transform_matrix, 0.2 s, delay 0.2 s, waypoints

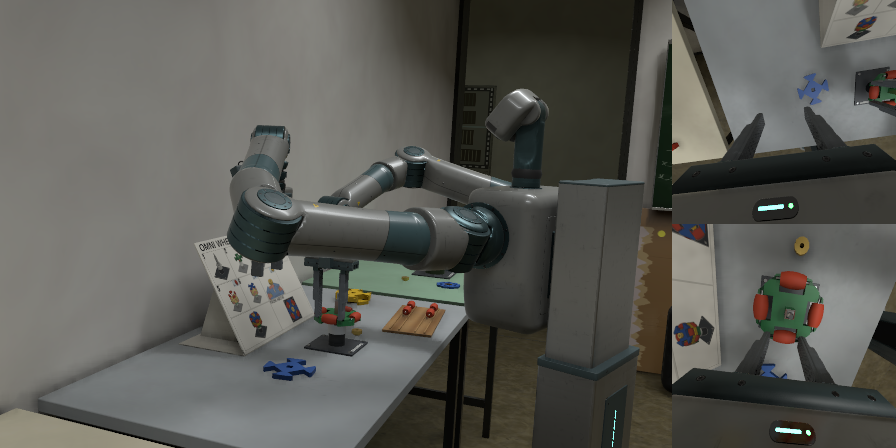R 473 167 100, 0 0 -100, -94 -34 1, 52. L 400 444 263, 0 0 -100, 34 -94 0, 75. Base. Camera -627 1360 540, 67 -73 -13, -73 -68 4
right matrix: 0.342 -0.940 -0.005 0.473 -0.940 -0.342 -0.004 0.167 0.002 0.006 -1.000 0.100; gripper: 0.052
left matrix: 0.939 0.345 0.000 0.400 0.345 -0.939 -0.003 0.444 -0.001 0.003 -1.000 0.263; gripper: 0.075
base: 0.000 0.000 0.000

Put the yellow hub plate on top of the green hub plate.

right matrix: 0.350 -0.937 -0.003 0.480 -0.937 -0.350 -0.002 0.160 0.001 0.003 -1.000 0.140
left matrix: 0.939 0.344 0.001 0.400 0.344 -0.939 0.000 0.444 0.001 0.001 -1.000 0.263
